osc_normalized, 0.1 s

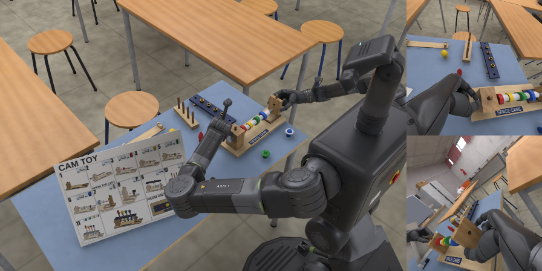R 495 -321 814, -2 99 -17, 100 2 0, 36, tips 14 12 124, 15 82 125, 6 45 63, -10 43 56, -22 42 51. L 489 -17 846, -17 -68 -71, -92 -14 36, 0, tips 15 -38 125, 16 -56 126, 6 -44 74, -10 -40 66, -21 -39 60. Base. Camera -191 741 1878, 52 -47 -72, -68 -74 0

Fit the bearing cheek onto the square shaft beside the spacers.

[0.002, 0.000, -0.022, 0.013, 0.010, 0.000, 0.56, 0.000, 0.000, 0.000, 0.000, 0.000, 0.000, 0.000, 0.000, 0.000, 0.000, 0.000, 0.000, 0.000, 0.000, 0.000, 0.002, 0.000, -0.001, 0.000, 0.000, 0.000, 0.99, 0.000, 0.000, 0.000, 0.000, 0.000, 0.000, 0.000, 0.000, 0.000, 0.000, 0.000, 0.000, 0.000, 0.000, 0.000, 0.000, 0.000, 0.000]
